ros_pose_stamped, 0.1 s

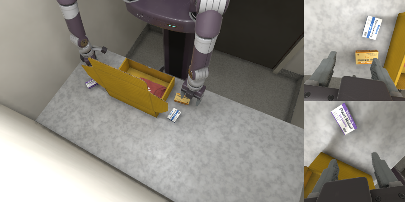R 420 -270 140, -1 1 -100, -76 -65 0, 68. L 399 284 157, 10 -1 -100, -10 -100 1, 71. Base. Camera 808 362 1047, -33 -25 -91, -45 89 -8
right_pose: {position: {x: 0.4199, y: -0.2698, z: 0.1404}, orientation: {x: -0.907, y: 0.420, z: 0.005, w: 0.003}}
right_gripper: {position: 0.0681}
left_pose: {position: {x: 0.3995, y: 0.2835, z: 0.1570}, orientation: {x: 0.998, y: -0.048, z: 0.048, w: 0.005}}
left_gripper: {position: 0.0710}
base: {forward: 0.0000, left: 0.0000, turn_left: 0.000}

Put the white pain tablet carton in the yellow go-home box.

right_pose: {position: {x: 0.4361, y: -0.3006, z: 0.1243}, orientation: {x: -0.930, y: 0.368, z: 0.002, w: 0.000}}
right_gripper: {position: 0.0781}
left_pose: {position: {x: 0.4151, y: 0.2644, z: 0.1363}, orientation: {x: 0.996, y: -0.056, z: 0.063, w: 0.008}}
base: {forward: 0.0000, left: -0.0001, turn_left: 0.000}
